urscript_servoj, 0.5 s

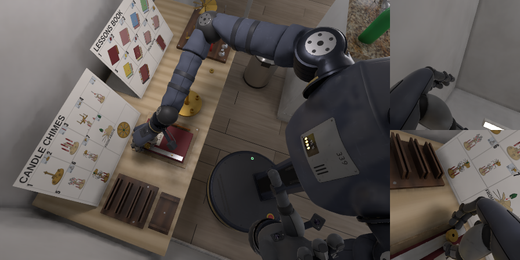R joints 63 50 -98 97 30 -43 67, 555 -219 54, 0 0 -100, 99 16 0, 30, tips 15 24 124, 23 69 125, 7 70 125, -10 40 66, -21 39 60. L joints 8 7 -24 140 15 25 51, 319 83 620, 16 -70 70, -3 -71 -70, 96, tips 15 12 123, 21 -106 124, 4 -106 125, -13 -107 122, -28 -104 102. Torso joints 791. Camera 462 65 898, -12 -35 -93, -98 20 6
servoj([1.1032, 0.8646, -1.7035, 1.6899, 0.5202, -0.7541, 1.1717]) # right
rq_move(175) # right
set_thumb([0.015, 0.024, 0.124]) # right
set_index([0.023, 0.069, 0.125]) # right
set_middle([0.007, 0.070, 0.125]) # right
set_ring([-0.010, 0.040, 0.066]) # right
set_little([-0.021, 0.039, 0.060]) # right
servoj([0.1455, 0.1208, -0.4106, 2.4489, 0.2535, 0.4286, 0.8871]) # left
rq_move(0) # left
set_thumb([0.015, 0.012, 0.123]) # left
set_index([0.021, -0.106, 0.124]) # left
set_middle([0.004, -0.106, 0.125]) # left
set_ring([-0.013, -0.107, 0.122]) # left
set_little([-0.028, -0.104, 0.102]) # left
set_torso([0.791])

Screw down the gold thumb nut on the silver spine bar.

servoj([1.0984, 0.8651, -1.7013, 1.6894, 0.5149, -0.7545, 1.1781]) # right
rq_move(254) # right
set_thumb([0.017, 0.046, 0.119]) # right
set_index([0.022, 0.057, 0.123]) # right
set_middle([0.006, 0.056, 0.122]) # right
set_ring([-0.010, 0.040, 0.063]) # right
set_little([-0.021, 0.039, 0.057]) # right
